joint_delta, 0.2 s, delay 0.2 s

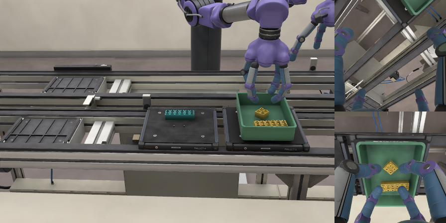R joints 55 -10 52 46 -138 37, 748 -151 128, 0 0 -100, 93 36 0, 60, tips 0 -40 179, 40 0 179, 0 40 179, -40 0 179. L joints 60 -16 55 58 -156 145, 733 87 210, 0 0 -100, -37 -93 0, 195, tips 0 110 179, 110 0 179, 0 -110 179, -110 0 179. Camera 1652 -776 652, -83 28 -48, 34 94 -3

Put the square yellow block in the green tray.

R502500500505493506501t500500500i500500500m500501500r500500500 L500500500500500500500
